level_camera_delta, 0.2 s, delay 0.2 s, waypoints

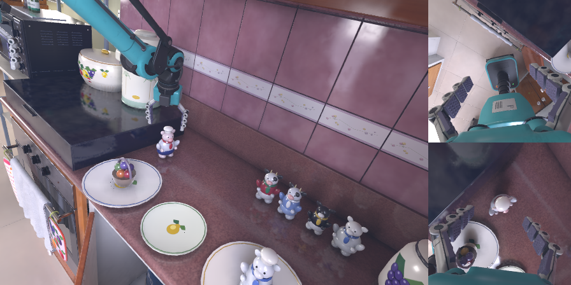R -91 407 809, 2 96 27, 100 0 -8, 103. L -578 269 704, 0 100 0, 100 0 9, 116. Camera 560, 10 48 87, 98 -20 0

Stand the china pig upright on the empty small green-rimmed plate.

R500570520500500500500 L500500500500500500500
